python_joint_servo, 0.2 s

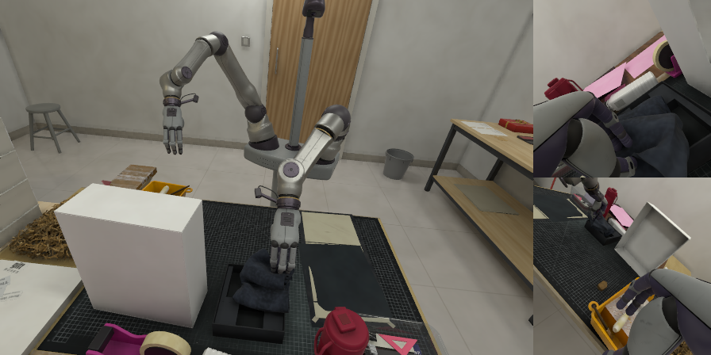R joints 5 19 98 9 34 -50, 519 -302 204, 0 1 -100, 83 55 0, 60, tips 16 13 137, 26 89 138, 6 90 138, -15 90 133. L joints -3 61 70 -94 30 94, 794 229 93, 19 6 -98, -92 -34 -20, 15, tips 17 -33 137, 23 -63 139, 6 -66 138, -13 -68 134. Camera 1281 368 654, -81 -31 -50, -40 91 7
right.servo_j([0.081, 0.325, 1.715, 0.156, 0.585, -0.866])
right.gripper.move(0.060)
right.move_thumb(0.016, 0.013, 0.137)
right.move_index(0.026, 0.089, 0.138)
right.move_middle(0.006, 0.090, 0.138)
right.move_ring(-0.015, 0.090, 0.133)
left.servo_j([-0.054, 1.059, 1.222, -1.635, 0.526, 1.641])
left.gripper.move(0.015)
left.move_thumb(0.017, -0.033, 0.137)
left.move_index(0.023, -0.063, 0.139)
left.move_middle(0.006, -0.066, 0.138)
left.move_ring(-0.013, -0.068, 0.134)

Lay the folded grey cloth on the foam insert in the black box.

right.move_thumb(0.017, 0.012, 0.137)
right.move_index(0.026, 0.090, 0.138)
right.move_middle(0.005, 0.091, 0.138)
right.move_ring(-0.016, 0.090, 0.133)
left.servo_j([-0.057, 1.064, 1.203, -1.610, 0.528, 1.614])
left.gripper.move(0.005)
left.move_thumb(0.017, -0.038, 0.137)
left.move_index(0.022, -0.056, 0.138)
left.move_middle(0.005, -0.061, 0.138)
left.move_ring(-0.013, -0.063, 0.134)
